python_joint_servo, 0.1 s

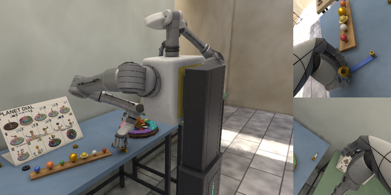R joints -8 90 57 122 98 -100 31, 409 -526 521, 0 0 -100, 100 0 0, 104, tips 9 -10 133, 25 112 135, 7 113 135, -11 113 131. L joints 81 14 -110 124 84 -95 -140, 348 49 21, 0 1 -100, 0 -100 -1, 26, tips 15 -29 134, 25 -71 135, 7 -71 135, -11 -44 69. Torso joints 791. Base. Camera -434 815 611, 59 -76 -26, -79 -61 -1
right.servo_j([-0.147, 1.565, 1.002, 2.132, 1.707, -1.740, 0.539])
right.gripper.move(0.104)
right.move_thumb(0.009, -0.010, 0.133)
right.move_index(0.025, 0.112, 0.135)
right.move_middle(0.007, 0.113, 0.135)
right.move_ring(-0.011, 0.113, 0.131)
left.servo_j([1.418, 0.246, -1.918, 2.172, 1.472, -1.659, -2.438])
left.gripper.move(0.026)
left.move_thumb(0.015, -0.029, 0.134)
left.move_index(0.025, -0.071, 0.135)
left.move_middle(0.007, -0.071, 0.135)
left.move_ring(-0.011, -0.044, 0.069)
torso.move(0.791)
base.move(0.000, 0.000, 0.000)

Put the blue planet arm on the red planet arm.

left.servo_j([1.443, 0.285, -1.838, 2.172, 1.583, -1.663, -2.378])
left.gripper.move(0.011)
left.move_thumb(0.016, -0.044, 0.130)
left.move_index(0.024, -0.062, 0.133)
left.move_middle(0.007, -0.063, 0.133)
left.move_ring(-0.011, -0.044, 0.066)
